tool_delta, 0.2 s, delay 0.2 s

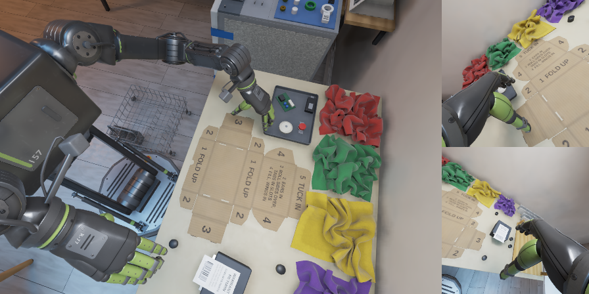R -166 451 0, 0 100 0, 88 0 -48, 96, tips 15 -12 123, 21 106 124, 4 106 125, -13 107 122, -28 104 102. L 89 680 367, -16 98 -6, -91 -12 41, 96, tips 15 12 123, 21 -106 124, 4 -106 125, -13 -107 122, -28 -104 102. Base. Camera 1615, -1 93 37, 100 1 0

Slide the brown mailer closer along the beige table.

R500500500500500500500 L477515535497500495500 B500500500
